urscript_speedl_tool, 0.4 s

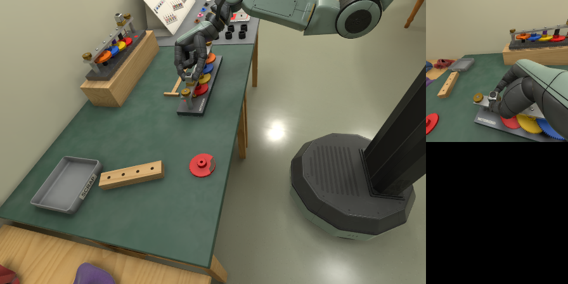R -132 387 579, -14 69 -71, -97 2 22, 9, tips 19 36 148, 21 74 150, 8 54 76, -13 51 67. Base. Camera 1310, -12 78 61, 99 15 0

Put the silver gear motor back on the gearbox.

speedl(in_tool([-0.002, 0.001, 0.002, 0.00, 0.00, 0.00]), a=5)
rq_move(219)
set_thumb([-0.005, -0.043, 0.008])
set_index([-0.008, 0.044, 0.008])
set_middle([0.000, 0.000, 0.004])
set_ring([0.000, 0.000, 0.000])
set_base([0.000, 0.000, 0.000])
